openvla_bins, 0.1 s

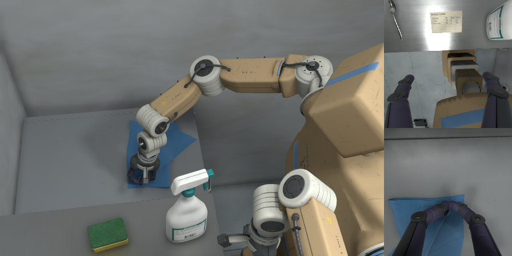R -172 174 1567, -24 60 76, -97 -14 -19, 0, tips 0 -4 146, 0 9 148. L 132 286 1011, -3 62 78, -14 -78 61, 126, tips 0 75 146, 0 -74 147. Camera 2074, 3 -62 -78

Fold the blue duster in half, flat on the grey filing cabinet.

127 128 128 128 128 128 0 128 124 132 128 132 133 128 128 128 128 128 128 255 128 128 128 128 128 128
